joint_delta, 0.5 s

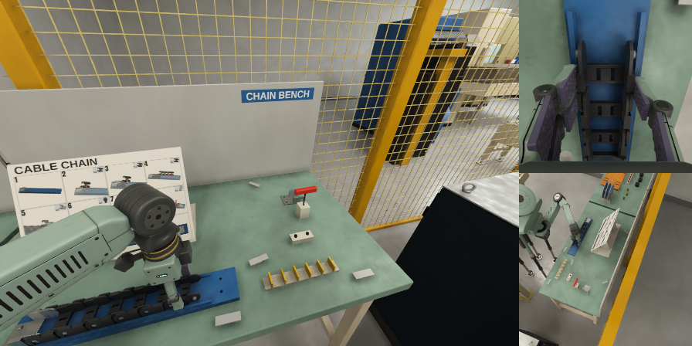R joints -85 108 73 137 66 88 -138, 528 63 45, 1 0 -100, -99 10 -1, 55. Torso joints 609. Base. Head -20 31. Camera 240 -31 502, 80 -29 -52, -34 -94 0

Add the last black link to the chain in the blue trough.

R500499502500501500500515 B500500500
